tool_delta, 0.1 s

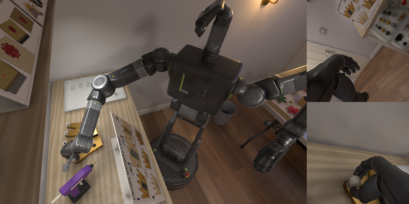R -381 837 315, 0 100 0, -96 0 28, 27, tips 16 26 124, 24 68 125, 6 67 125, -10 43 56, -22 42 51. L 567 735 257, 4 89 -44, 94 11 32, 60, tips 15 -9 124, 21 -84 125, 4 -84 125, -12 -85 122, -27 -84 111. Base. Camera 896, 4 75 66, 100 -5 0

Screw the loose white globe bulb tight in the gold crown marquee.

R500500500500500500485t501516496i499493499m500493497r500499500l500500500 L500500500t500500500i500500500m500500500r500499500l499497498 B500500500
